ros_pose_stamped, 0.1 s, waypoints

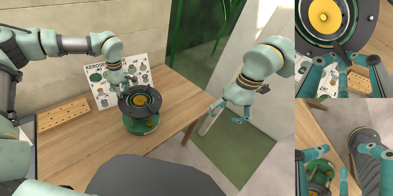R 441 -224 260, 0 0 -100, -98 19 0, 65, tips 0 -41 143, 35 20 142, -35 20 143. L 495 226 229, -3 -3 -100, -96 -27 3, 4, tips 0 14 146, 5 -6 144, -5 -6 144. Base. Camera 106 15 640, 68 14 -72, 20 -98 0
right_pose: {position: {x: 0.4409, y: -0.2244, z: 0.2602}, orientation: {x: -0.635, y: 0.772, z: 0.002, w: 0.001}}
right_gripper: {position: 0.0650}
right_thumb: {thumb_x: 0.0000, thumb_y: -0.0406, thumb_z: 0.1427}
right_index: {index_x: 0.0348, index_y: 0.0200, index_z: 0.1425}
right_middle: {middle_x: -0.0353, middle_y: 0.0204, middle_z: 0.1427}
left_pose: {position: {x: 0.4948, y: 0.2256, z: 0.2288}, orientation: {x: 0.797, y: -0.604, z: -0.001, w: 0.020}}
left_gripper: {position: 0.0037}
left_thumb: {thumb_x: 0.0000, thumb_y: 0.0141, thumb_z: 0.1459}
left_index: {index_x: 0.0051, index_y: -0.0059, index_z: 0.1436}
left_middle: {middle_x: -0.0050, middle_y: -0.0059, middle_z: 0.1435}
base: {forward: 0.0000, left: 0.0000, turn_left: 0.000}

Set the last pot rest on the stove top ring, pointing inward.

right_pose: {position: {x: 0.4408, y: -0.2241, z: 0.2603}, orientation: {x: -0.640, y: 0.769, z: 0.001, w: 0.002}}
right_gripper: {position: 0.0643}
right_thumb: {thumb_x: 0.0000, thumb_y: -0.0405, thumb_z: 0.1433}
right_index: {index_x: 0.0342, index_y: 0.0195, index_z: 0.1417}
right_middle: {middle_x: -0.0354, middle_y: 0.0205, middle_z: 0.1427}
left_pose: {position: {x: 0.4950, y: 0.2253, z: 0.2237}, orientation: {x: 0.796, y: -0.605, z: 0.000, w: 0.021}}
left_gripper: {position: 0.0198}
left_thumb: {thumb_x: 0.0000, thumb_y: -0.0107, thumb_z: 0.1310}
left_index: {index_x: -0.0187, index_y: 0.0111, index_z: 0.1227}
left_middle: {middle_x: 0.0178, middle_y: 0.0111, middle_z: 0.1227}
base: {forward: 0.0000, left: -0.0001, turn_left: -0.001}
